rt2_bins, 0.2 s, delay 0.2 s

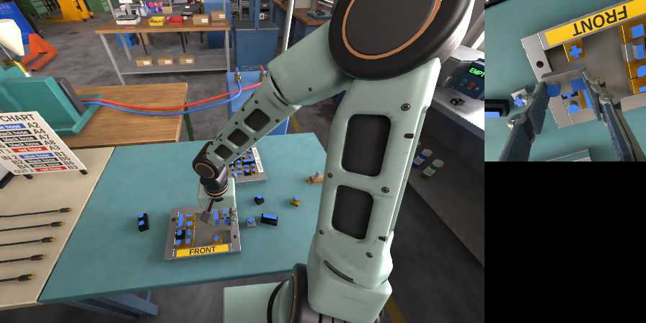R 305 170 112, -1 -1 -100, 3 100 -1, 48. Base. Camera 1 129 702, 69 -6 -72, -8 -100 0

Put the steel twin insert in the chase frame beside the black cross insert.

0 128 128 124 128 128 128 186 128 128 128
